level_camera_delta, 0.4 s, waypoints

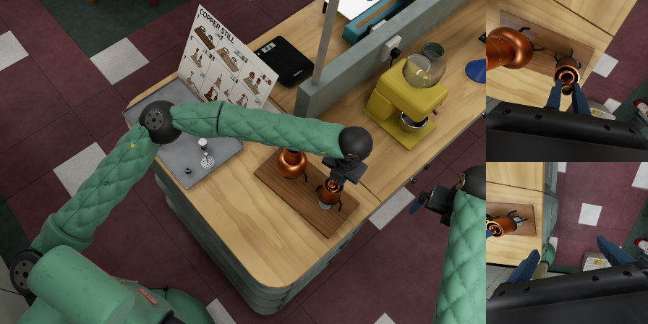R 465 950 310, 0 100 0, 88 0 -47, 110. L 260 1068 474, 0 100 0, 79 0 -61, 20. Camera 1291, -1 90 44, 100 1 0

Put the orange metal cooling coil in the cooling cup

R500500500500500500500 L501514500500500500489
